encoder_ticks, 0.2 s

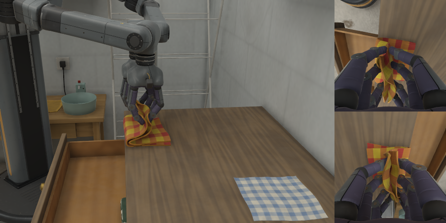R joints 72 12 -79 37 -106 81 -27, 761 -72 865, -3 0 -100, -62 -78 2, 1, tips 22 -9 176, 22 12 177, -22 8 177, -22 -11 176. L joints 68 19 -81 63 -108 79 97, 672 -6 852, 2 -5 -100, 59 81 -3, 0, tips 22 4 176, 22 -16 177, -22 -12 176, -22 7 175. Torso joints 704. Camera 1467 -866 1314, -57 73 -38, 79 62 1
2867,2185,1147,2466,846,2974,1739,1,22,-9,176,22,12,177,-22,8,177,-22,-11,176,2817,2267,1126,2763,816,2946,3153,0,22,4,176,22,-16,177,-22,-12,176,-22,7,175,704

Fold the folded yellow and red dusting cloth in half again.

2875,2143,1144,2402,841,2977,1714,0,22,27,153,22,-40,141,-22,-41,140,-22,36,143,2814,2266,1132,2743,827,2946,3137,0,22,-30,153,22,34,143,-22,37,142,-22,-38,142,704
